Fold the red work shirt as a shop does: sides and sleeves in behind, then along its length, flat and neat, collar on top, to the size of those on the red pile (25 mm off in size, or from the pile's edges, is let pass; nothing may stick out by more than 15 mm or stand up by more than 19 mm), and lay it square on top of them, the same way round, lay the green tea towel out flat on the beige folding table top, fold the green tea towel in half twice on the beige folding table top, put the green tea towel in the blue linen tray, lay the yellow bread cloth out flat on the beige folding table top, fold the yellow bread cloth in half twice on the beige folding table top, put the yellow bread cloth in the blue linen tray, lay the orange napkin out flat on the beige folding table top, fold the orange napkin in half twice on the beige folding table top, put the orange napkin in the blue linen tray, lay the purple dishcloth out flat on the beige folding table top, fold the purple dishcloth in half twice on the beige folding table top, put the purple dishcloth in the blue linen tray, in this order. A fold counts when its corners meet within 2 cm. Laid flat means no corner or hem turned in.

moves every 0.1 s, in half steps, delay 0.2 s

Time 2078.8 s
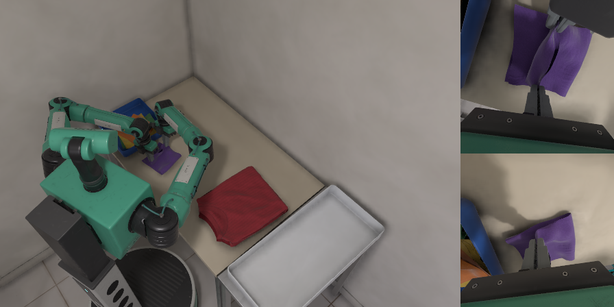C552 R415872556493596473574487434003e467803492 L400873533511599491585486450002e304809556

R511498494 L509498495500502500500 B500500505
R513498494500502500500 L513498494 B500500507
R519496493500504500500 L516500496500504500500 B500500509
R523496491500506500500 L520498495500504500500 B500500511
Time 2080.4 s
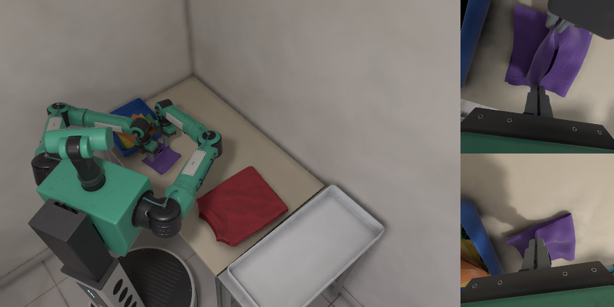C552 R415873556493596473574486434003e477802499 L400873533510599491585487450002e303812550

R550498485500510500500 L543498488500510500500 B499500525
R550498485498510500500 L541498488500508500500 B500500525
R550498483498510500500 L543498490500510500500 B500501525
R550498485500510500500 L543498490500510500500 B500501525
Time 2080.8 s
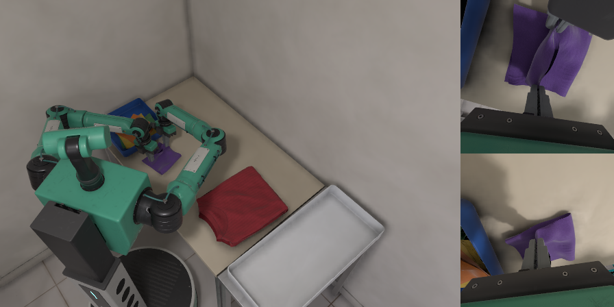C552 R415872556493596473574487434003e481802503 L400873533510599491585487450002e302813546

R548498485500510500500 L541498490500510498500 B499500524
R546496484500510500500 L539498489502508498500 B500500524
R546498484500508500500 L537498489502508500500 B500500523
R543498486500508500500 L535498491500508500500 B500500522
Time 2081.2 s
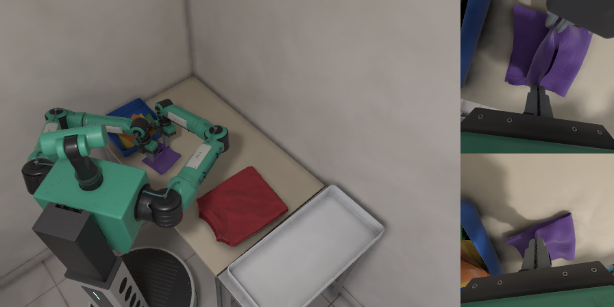C552 R415872556493596472574486434003e484801506 L400873533510599491585486450002e302814542

R543500488500508498500 L535500493500508500500 B499500521
R539498487500508498500 L533498491500508500500 B500501519
R535496487500506500500 L529498490500508500500 B500501518
R533498489500506500500 L525498493500506500500 B500500517
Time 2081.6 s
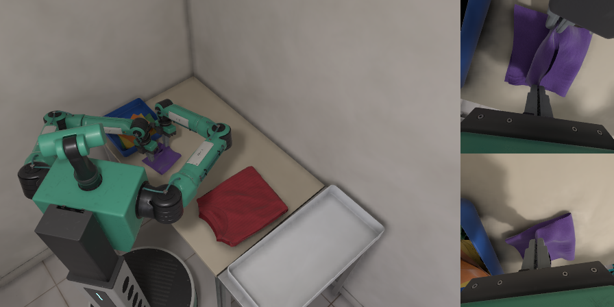C552 R415873556493596472574486434003e486801509 L400873533510599491586487450002e302814539

R529498492500506500500 L525500495500506500500 B499500515
R527498490500506500500 L523498493500506500500 B500500513
R523498491500506500500 L517498494 B500500511
R517498494 L514498496500502500500 B500500510
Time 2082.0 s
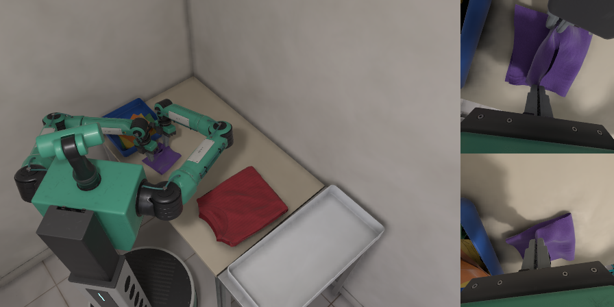C552 R415872556494596473574486435003e488801511 L400873533510599491586487450002e302814536

R514498496498502500500 L512500496500504500500 B500500508
R511498494500502500500 L509498495 B500500506
R508498497500502500500 B500500504
R504498497 L502498498
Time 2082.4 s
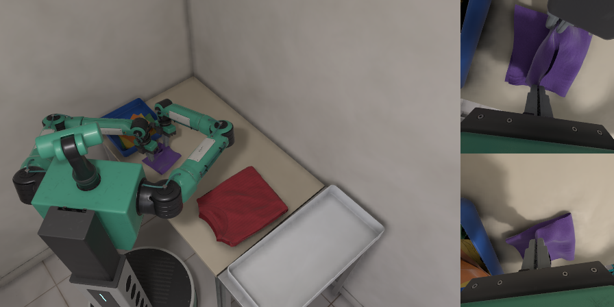C552 R415872556493596472574486435003e489801512 L400873533510599491586487450002e302814534

hold
hold
hold
R496500499498500498500 L498500500500500498500
R494502501 L494504503497498496500
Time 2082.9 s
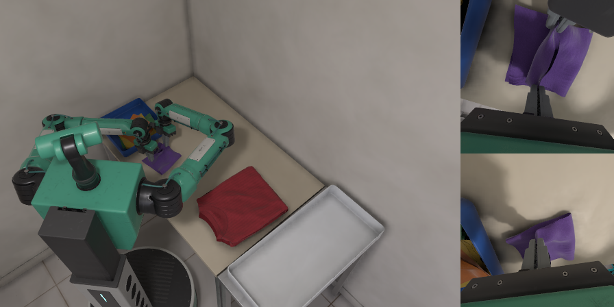C552 R415872556493596472574486435003e489801513 L400872533510599491586487450002e302814534

R490504503495500497500 L493506505495498497500
R491504505495500497500 L491508507495498495500
R489504506494500497500 L491508509495498495500
R489506506494502497500 L489508508495496493500
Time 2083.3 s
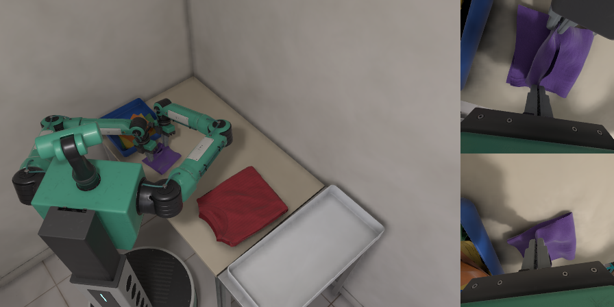C552 R414873557495595469574483435003e485801514 L399874534513599489586483451002e299816533

R489506506493502495500 L489508506495496493500
R488508504493500493500 L489510506495498493500
R486508504495500493500 L489510508495498493500
R491508505495500493500 L491508507493498493500
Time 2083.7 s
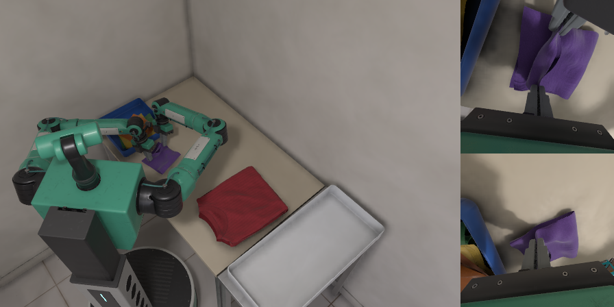C552 R412875558497594465573478435003e481802516 L397876536517597486586478454002e296817532

R493506505495500495500 L495506505493498495500
R494504503497500496500 L496506503497498496500
R498502500497500496500 L496502501499498496500
hold
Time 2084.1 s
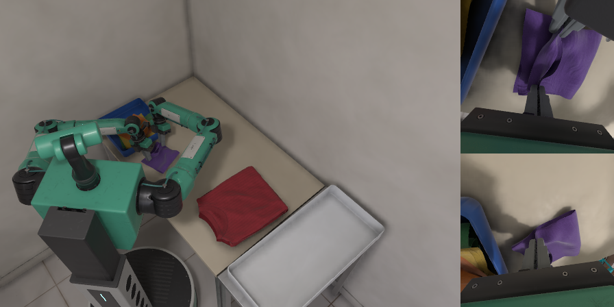C552 R410877560502592461572472436003e475803518 L395878538522596482585472456002e292820530

L500498498
hold
hold
R498500500502500500500 L500500498
R498502502 L498502498
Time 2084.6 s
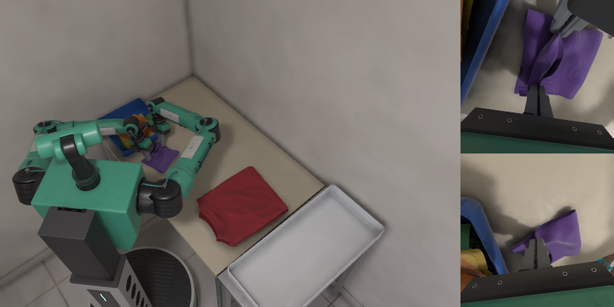C552 R409877560503592461572471437003e473803519 L395878538523596482585471456002e291820530

R498502502502500498500 L498504498
R499502504 L498504498
hold
hold
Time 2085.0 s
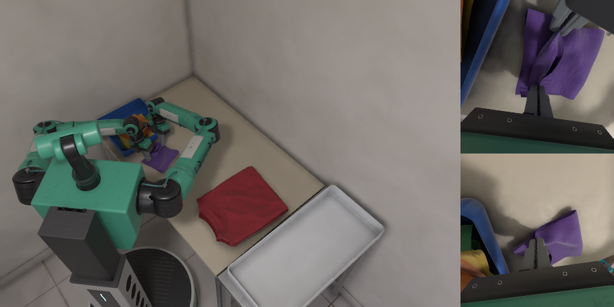C552 R409878561504592461571470436003e472804519 L395879538523596482585471457002e291821529

L499500496
R502498498502500500500
L500500498498500500500
L500498498
hold
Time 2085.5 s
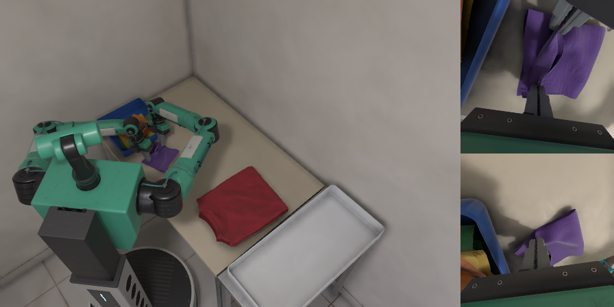C552 R409878561504592462571471436003e472804519 L395879538523596482585471456002e291821529

R500498498500500500513 L499498496500500500514
hold
hold
hold
